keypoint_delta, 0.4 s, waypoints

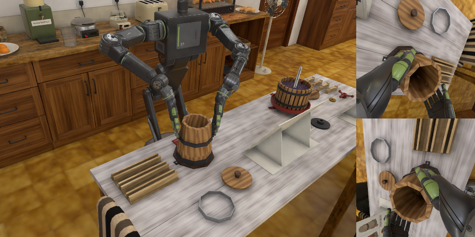R 85 723 1088, 93 35 -7, -35 87 -36, 29, tips 56 104 74, 27 143 96, 4 153 103, -18 144 98, -40 123 85. L 145 722 1107, -90 29 -32, -40 -85 34, 29, tips 55 -104 74, 27 -144 97, 4 -153 103, -18 -144 99, -40 -123 85. Base. Camera 1679, 2 55 83, 100 -4 0

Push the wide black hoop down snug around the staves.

R509508502497500498510476508t500500500i500500501m493491509r506487512l500500500 L489509499504500499488475508t501500500i500501501m500513512r500509508l500500500 B500500500
